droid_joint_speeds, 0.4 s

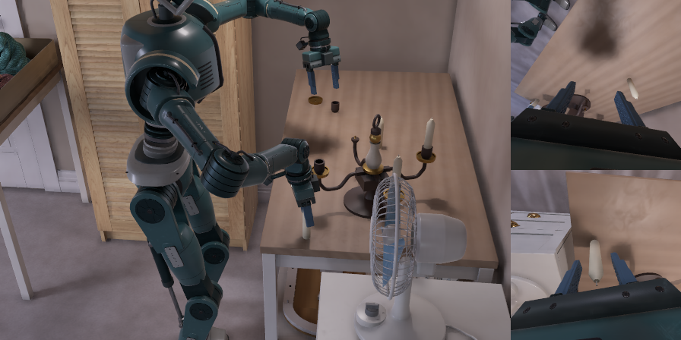R joints 70 56 -98 117 -121 68 -125, 400 -220 896, 17 3 -99, -21 98 0, 54. L joints 77 64 -78 110 88 -78 -13, 451 254 1042, 13 -22 -97, 85 53 0, 72. Torso joints 487. Base. Camera 398 -1610 1940, -8 84 -54, 100 7 -3

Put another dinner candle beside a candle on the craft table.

[0.26, 0.11, 0.18, 0.22, 0.33, 0.30, -0.04, 0.51, 0.00, 0.00, 0.00, 0.00, 0.00, 0.00, 0.00, 0.34, 0.000, 0.000, 0.000, 0.000]
